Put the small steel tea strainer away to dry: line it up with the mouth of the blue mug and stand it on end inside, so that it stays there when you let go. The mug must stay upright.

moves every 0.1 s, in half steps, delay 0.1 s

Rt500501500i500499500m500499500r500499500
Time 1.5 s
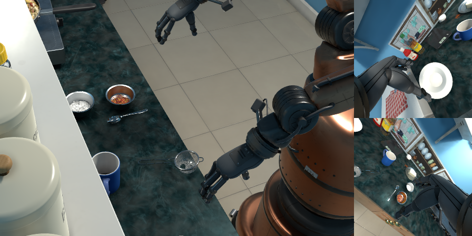C547 R518696512500600500409500459080t513490603i518589604m503590605r489590602e605617545 L540696389501600500591499541080t513510603i518411604m503411605r489410602e635624413

R498508488t500512501i500488501m500488500r500488500
R495522467498498500500t500511501i500486501
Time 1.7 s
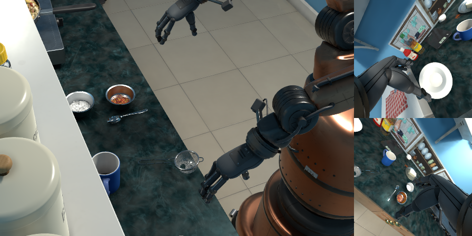C547 R518697511500600500409500459080t513492604i518586605m503587605r489587602e604618545 L540696389501600500591499541080t513510603i518411604m503411605r489410602e634624413

R493540444496494501500t500514501i500487501m500488500r500489500
R491552430494488501500t500512500i500489500m500488500r500489500
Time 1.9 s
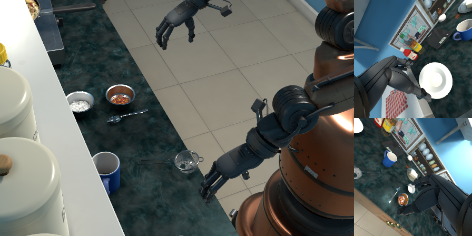C547 R516701505499600499410499457063t513501605i518576606m503578605r489578602e601619543 L540696389501600500591499541080t513510603i518411604m503411605r489410602e634624413

R490560422488482502500t500512500i500489500m500488500r500488500
R490564423483474503500t500512500i500490500m500488500r500488500
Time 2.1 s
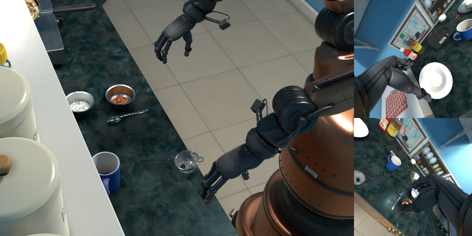C547 R515707496499600495413496452049t513508605i518569606m503571605r490571602e594621541 L540696389501600500591499541080t513510603i518411604m503411605r489410602e634624413

R491566432481470503500t500511500i500489500m500488500r500488500
R491560440479470505500t500509500i500494500m500495500r500495500
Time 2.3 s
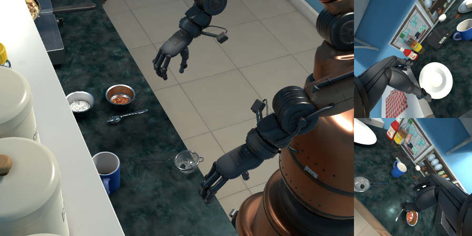C547 R514715488499599488419492442036t513515605i518563606m503564605r490565602e586627543 L540696389501600500591499541080t513510603i518411604m503411605r489410602e634624413

R492554446477468504500t500503500i500495500m500495500r500495500
R493548454477468504500t500503500m500497500r500497500 L502498500
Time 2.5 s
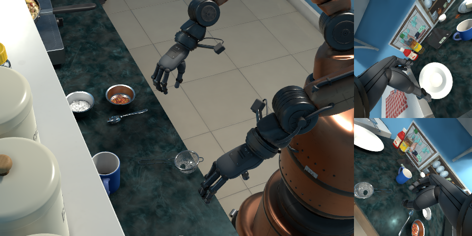C547 R513721482500598480426486434029t513519605i518560606m503561605r490562602e578637550 L540696389501600500591499541080t513510603i518411604m503411605r489410602e634624413

R492546460477468504500t501509498i500492498m500496499
R494546463479468505500t500501500i500498500m500499500
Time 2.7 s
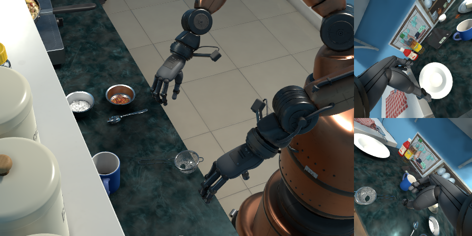C547 R512726477501596472435480427024t513521605i518557605m503559605r490559602e572648557 L540696389501600500591499541080t513510603i518411604m503411605r489410602e635624413

R493548465479468505500t499500500i500501500m500499500
R495550467477468504500t500497501
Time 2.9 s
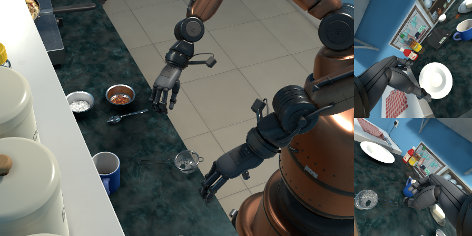C547 R512731473503594466445473421022t513522604i518556605m503558605r490559602e567661561 L540696389501600500591499541080t513510603i518411604m503411605r489410602e635624413

R494552471477468504500i500502500
R494554473479468505500
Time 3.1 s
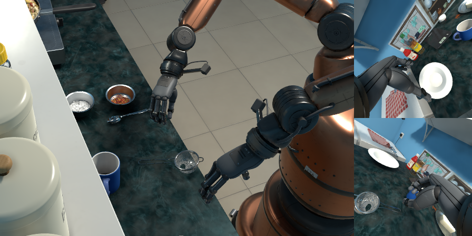C547 R511737470506591458455465418024t513521605i518558605m503558605r490559602e563676564 L540696389501600500591499541080t513510603i518411604m503411605r489410602e635624413

R494560473479468503500
R496568471479468503500
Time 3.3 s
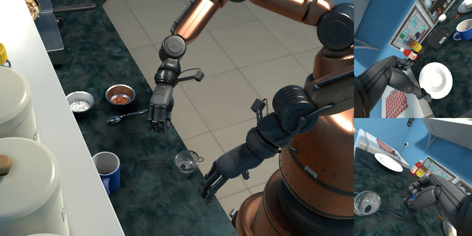C547 R510743467511587452466458416024t513521605i518558605m503558605r490559602e561691562 L541696389501600500591499541080t513510603i518411604m503411605r489410602e635624413

R498574475483474503500
R497578481488480502500
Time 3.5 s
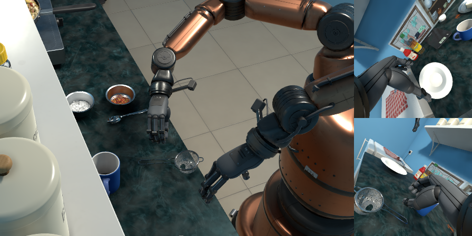C547 R510751464515584448476452416024t513521605i518558605m503558605r490559602e560703558 L540696389501600500591499541080t513510603i518411604m503411605r489410602e635624413

R498568488492488501500
R501552492
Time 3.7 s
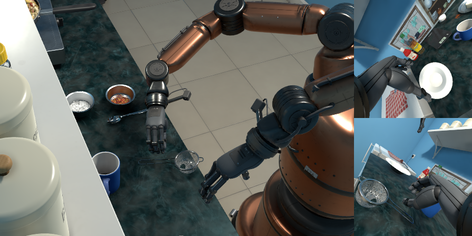C547 R510759462517582446480449416024t513521605i518558605m503558605r490559602e560711553 L540696389501600500591499541080t513510603i518411604m503411605r489410602e635624413

R502530498
R502512500
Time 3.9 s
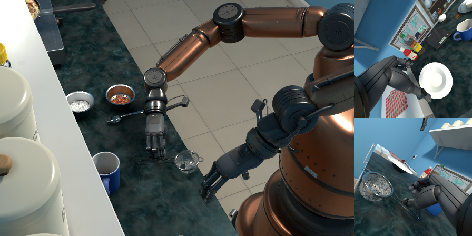C547 R510763462517582445480449416024t513521605i518558605m503558605r490559602e560714552 L540696389501600500591499541080t513510603i518411604m503411605r489410602e635624413

hold
hold
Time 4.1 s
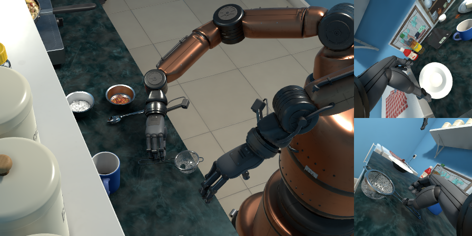C547 R510763462517582446480449416024t513521605i518558605m503558605r490559602e560714552 L540696389501600500591499541080t513510603i518411604m503411605r489410602e635624413

hold
R498500502500498502500
R494502501
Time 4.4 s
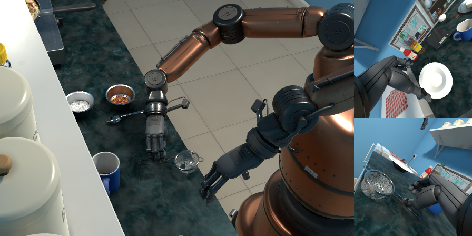C547 R510763462517582446481449416024t513521605i518558605m503558605r490559602e560714552 L541696389501600500591499541080t513510603i518411604m503411605r489410602e635624413

R494506501500498500500
R496508501
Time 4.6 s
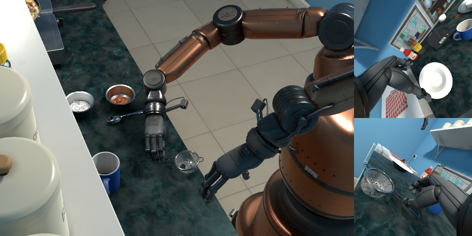C547 R509764462517582446482449416024t513521605i518558605m503558605r490559602e560714551 L540696389501600500591499541080t513510603i518411604m503411605r489410602e635624413

R498510500
R498510500
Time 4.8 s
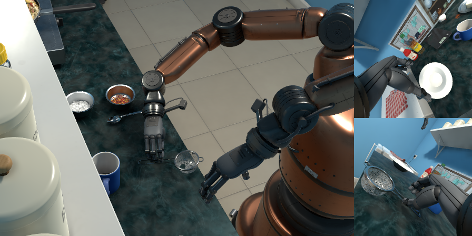C547 R508765462518582446482449416024t513521605i518558605m503558605r490559602e560715550 L540696389501600500591499541080t513510603i518411604m503411605r489410602e635624413

R500510500
R500510500
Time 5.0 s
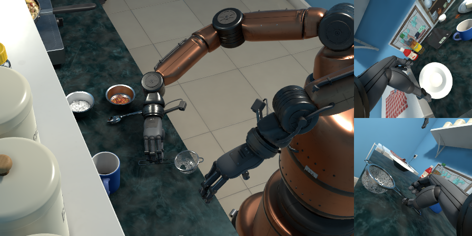C547 R508766462518582446482449416024t513521605i518558605m503558605r490559602e560716549 L540696389501600500591499541080t513510603i518411604m503411605r489410602e635624413

R500510500
R502510500
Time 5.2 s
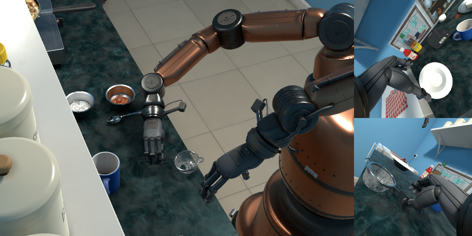C547 R508768462518582446482449416024t513521605i518558605m503558605r490559602e560717549 L540696389501600500591499541080t513510603i518411604m503411605r489410602e635624413

R502510502
R500510502
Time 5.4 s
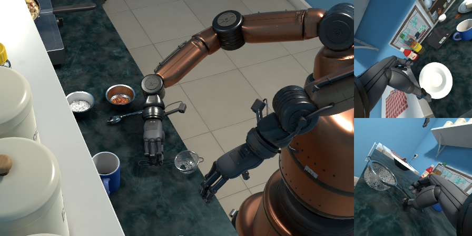C547 R509769463518582446482449416024t513521605i518558605m503558605r490559602e560717549 L540696389501600500591499541080t513510603i518411604m503411605r489410602e635624413

R500510500
R500498500t499499500
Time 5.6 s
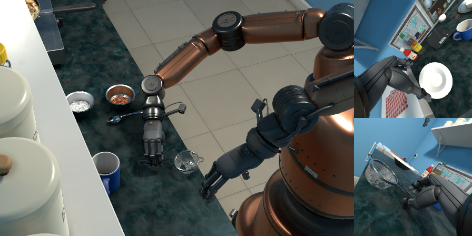C547 R508769463518582446482449416023t514522605i518558605m503558605r490559602e560718548 L541696389501600500591499541080t513510603i518411604m503411605r489410602e635624413

hold
hold
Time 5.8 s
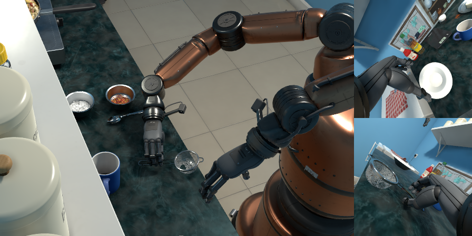C547 R508769463518582446482449416024t513521605i518558605m503558605r490559602e560717548 L540696389501600500591499541080t513510603i518411604m503411605r489410602e635624413

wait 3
Rt500505500i500495500m500495500r500495500
Rt500506500
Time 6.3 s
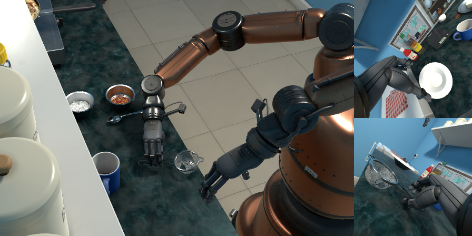C547 R508769463518582446482449416023t512521605i518557605m503557605r490558602e560718548 L540696389501600500591499541080t513510603i518411604m503411605r489410602e635624413

Ri500495500m500495500r500494500
Rt500505500i500495500m500495500r500494500
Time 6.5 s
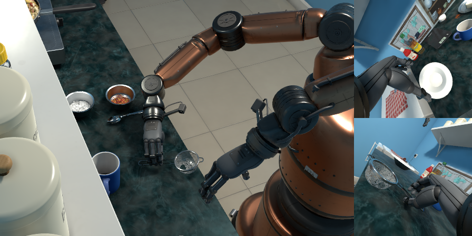C547 R508769463518582446482449416015t513526605i518554605m503553605r490554602e560718548 L540696389501600500591499541080t513510603i518411604m503411605r489410602e635624413

Rt500505500i500495500m500495500r500494500
Rt500505500i500495500m500495500r500494500
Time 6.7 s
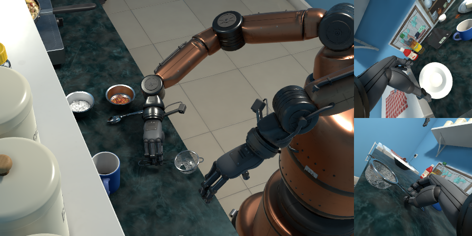C547 R508769463518582446482449416010t513528605i518551606m503551606r490551603e560718548 L540696389501600500591499541080t513510603i518411604m503411605r489410602e635624413

Rt500506500i500494500m500500499r500494500
Rt500504499i500498499m500498499r500495500
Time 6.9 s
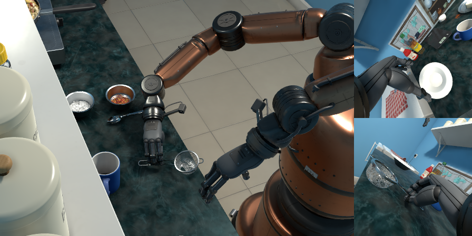C547 R508769463518582446482449416008t513529605i518549606m503550606r489547603e560718548 L541696389501600500591499541080t513510603i518411604m503411605r489410602e635624413

Rt501512496i500494498m500496498r500497499
Rt502519492i499490495m500494498r501495498
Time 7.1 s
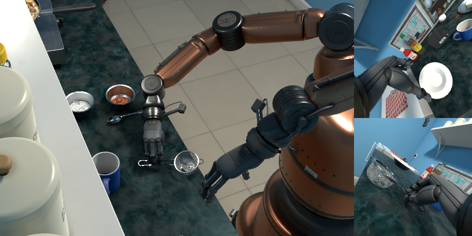C547 R508769463518582446482448416005t513531605i518548605m503550605r489547603e560717548 L541696389501600500591499541080t513510603i518411604m503411605r489410602e635624413

R500502500t502520491i499489495m500493497r501494497
Ri499487495m501492497
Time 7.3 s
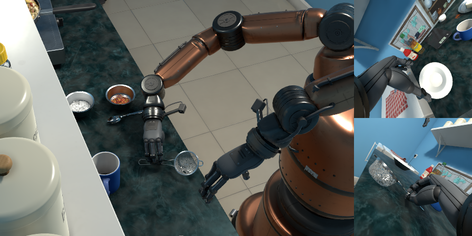C547 R508769462517582446482448416000t514535603i517548605m503548605r490545602e560717548 L541696389501600500591499541080t513510603i518411604m503411605r489410602e635624413

Rt501515494i499487495
Rt500514494i499486495
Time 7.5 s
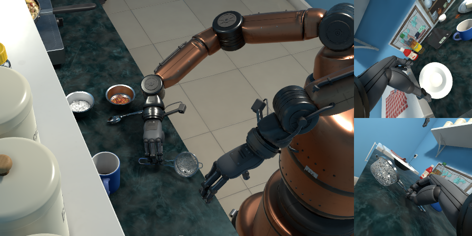C547 R508768462517582446482448416000t514536603i518548605m504547605r490544602e560717548 L541696389501600500591499541080t513510603i518411604m503411605r489410602e635624413

Ri499486494r500497499
R502502502
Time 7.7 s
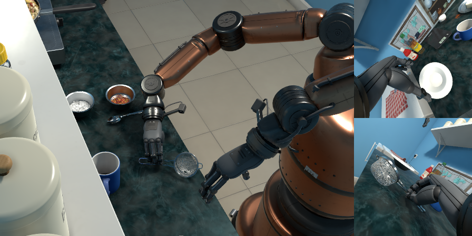C547 R508768462517582445482448416000t514536603i517548605m504547605r490544602e560717548 L541696389501600500591499541080t513510603i518411604m503411605r489410602e635624413

R500488502
R498468502
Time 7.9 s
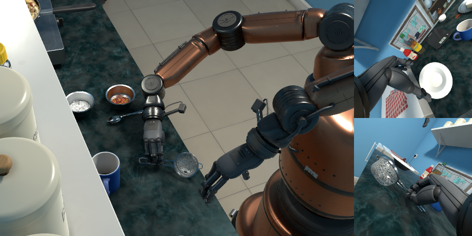C547 R508768463517582446482449416000t514536603i517547605m504546604r489544602e560717549 L540696389501600500591499541080t513510603i518411604m503411605r489410602e635624413

R492442499501500506500
R486424496502502512500
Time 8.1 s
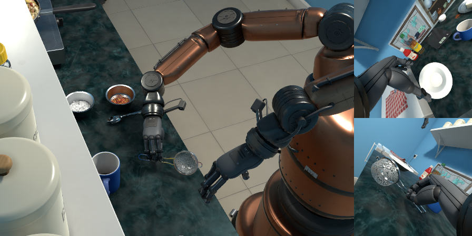C547 R507762463516583446483449416000t514536603i517547605m504546604r489543602e559713551 L540696389501600500591499541080t513510603i518411604m503411605r489410602e635624413

R477414494504504523500
R473412494505506531500
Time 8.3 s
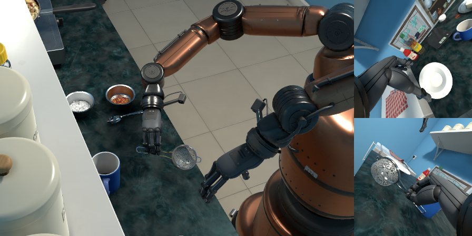C547 R505753462508585447486449415000t514536603i517547605m504546604r489543602e558706553 L540696389501600500591499541080t513510603i518411604m503411605r489410602e635624413

R471420493505508535500
R473432494504508537500
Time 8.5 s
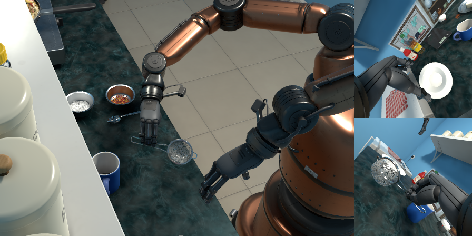C547 R501744461496586449490449415000t514536603i517547605m504546604r489543602e558700555 L540696389501600500591499541080t513510603i518411604m503411605r489410602e635624413

R475442494504508537500
R475446492505508535500t499513494r501497499
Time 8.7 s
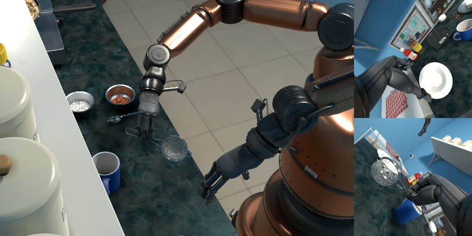C547 R498738461482585451495450414000t514536603i517547605m504546604r489543602e558695556 L540696389501600500591499541080t513510603i518411604m503411605r489410602e635624413

R477452490505508535500
R479456491505508535500
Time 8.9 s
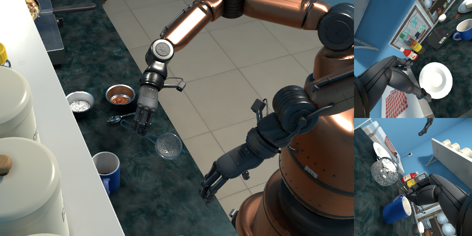C547 R495732460469583454499451413000t513536603i517547605m504546604r490543602e558691557 L540696389501600500591499541080t513510603i518411604m503411605r489410602e635624413

R479458491506508537500
R479462491506508537500
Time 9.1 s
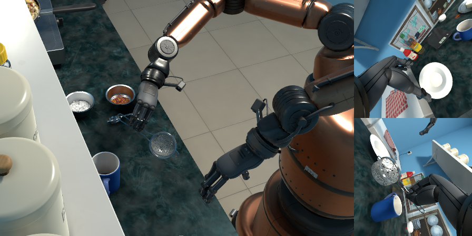C547 R492728459457579457503453412000t513536603i517547605m504545604r490543602e558688557 L540696389501600500591499541080t513510603i518411604m503411605r489410602e635624413

R480466489504508537500
R480470489505508535500
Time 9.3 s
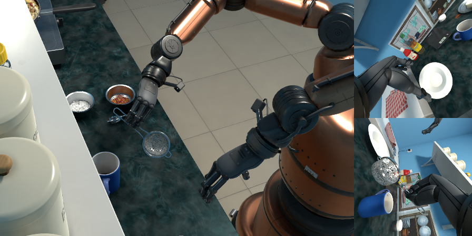C547 R489724458445573460506455411000t513536603i517547605m504545604r490543602e558685556 L541696389501600500591499541080t513510603i518411604m503411605r489410602e635624413

R482474487507508535500
R482476485507508535500
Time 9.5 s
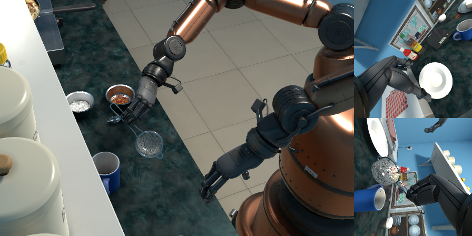C547 R487721456434566463509459409000t513536603i517547605m504545604r490543602e558682555 L540696389501600500591499541080t513510603i518411604m503411605r489410602e635624413

R480478485506508537500
R478482484504508537500
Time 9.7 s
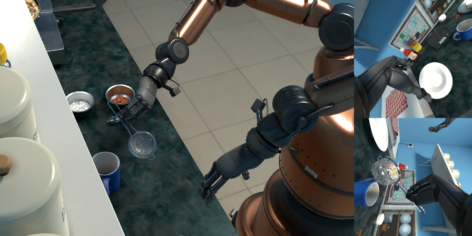C547 R484718455425557467512463408000t513536603i517547605m504545604r490543602e558680553 L541696389501600500591499541080t513510603i518411604m503411605r489410602e635624413

R474488484505508535500
R469490481507508535500
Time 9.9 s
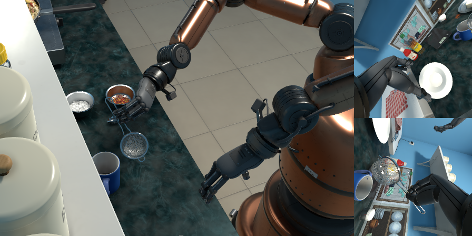C547 R481716453417547470514466407000t513536603i517547605m504545604r490543602e557680550 L540696389501600500591499541080t513510603i518411604m503411605r489410602e635624413

R461494478505506533500
R455502477504506527500t498512495
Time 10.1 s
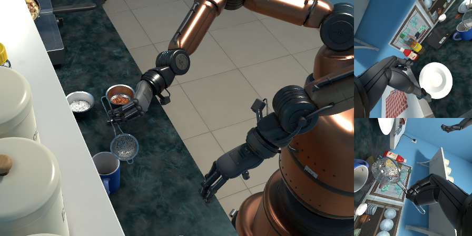C547 R476715451411536473516470406000t513536603i517547605m504545604r490543602e555682546 L541696389501600500591499541080t513510603i518411604m503411605r489410602e635624413

R458506481503504517500
R466506487501502508500
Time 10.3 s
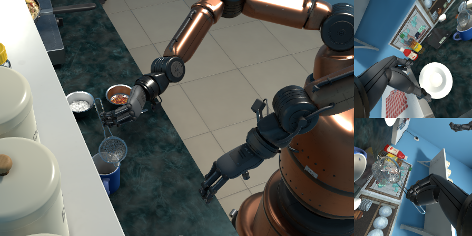C547 R471716449408530475517473405000t513536603i517547605m504545604r490543602e554686542 L540696389501600500591499541080t513510603i518411604m503411605r489410602e635624413

R479504493
hold
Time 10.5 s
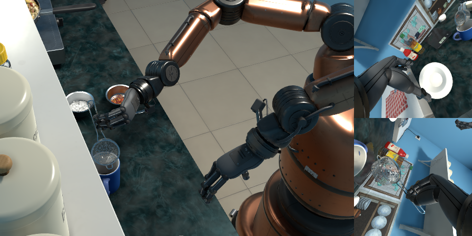C547 R469716448408529475517473405000t513536603i517547605m504545604r490543602e553690541 L540696389501600500591499541080t513510603i518411604m503411605r489410602e635624413

hold
hold
hold
